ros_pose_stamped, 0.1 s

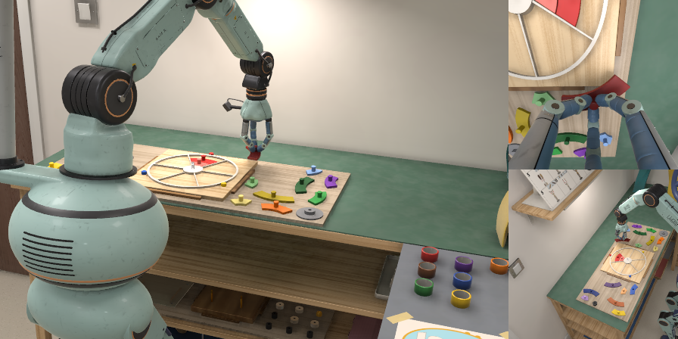R 533 -169 81, 0 0 -100, 86 -51 1, 7, tips 0 -11 146, 11 6 146, -10 6 146. Base. Camera -1238 -747 734, 89 29 -36, 32 -95 2
pose: {position: {x: 0.5330, y: -0.1692, z: 0.0809}, orientation: {x: 0.867, y: 0.497, z: 0.001, w: 0.003}}
gripper: {position: 0.0072}
thumb: {thumb_x: 0.0000, thumb_y: -0.0110, thumb_z: 0.1461}
index: {index_x: 0.0108, index_y: 0.0062, index_z: 0.1459}
middle: {middle_x: -0.0096, middle_y: 0.0058, middle_z: 0.1460}
base: {forward: 0.0000, left: 0.0000, turn_left: 0.000}

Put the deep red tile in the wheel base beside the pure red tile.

pose: {position: {x: 0.5333, y: -0.1295, z: 0.0800}, orientation: {x: 0.783, y: 0.622, z: 0.000, w: 0.001}}
gripper: {position: 0.0000}
thumb: {thumb_x: 0.0000, thumb_y: 0.0003, thumb_z: 0.1400}
index: {index_x: -0.0034, index_y: -0.0025, index_z: 0.1374}
middle: {middle_x: 0.0041, middle_y: -0.0027, middle_z: 0.1369}
